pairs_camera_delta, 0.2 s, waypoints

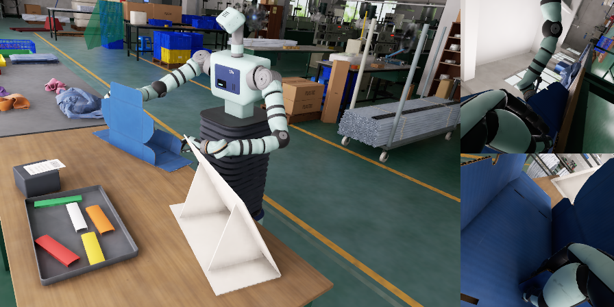R -518 -69 1621, -12 91 39, 53 39 -76, 0, tips 13 32 103, 17 41 104, 4 41 104. L -223 -19 1566, -78 49 39, 50 86 -9, 2, tips 13 -32 105, 17 -47 105, 3 -47 105. Base. Camera 1462, 10 -91 -40

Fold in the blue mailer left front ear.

R: position x=+0 y=+6 z=+4 rotation rx=+0.2 ry=+0.1 rz=-0.2 thumb thumb_x=+5 thumb_y=+35 thumb_z=-22 index index_x=-2 index_y=-21 index_z=-13 middle middle_x=+1 middle_y=-12 middle_z=-7 | L: position x=-11 y=+4 z=-17 rotation rx=+2.0 ry=+3.0 rz=-1.3 thumb thumb_x=+0 thumb_y=-1 thumb_z=+0 index index_x=+0 index_y=+0 index_z=+0 middle middle_x=+0 middle_y=-1 middle_z=+0 | base forward=+0 left=+0 turn_left=+0.0
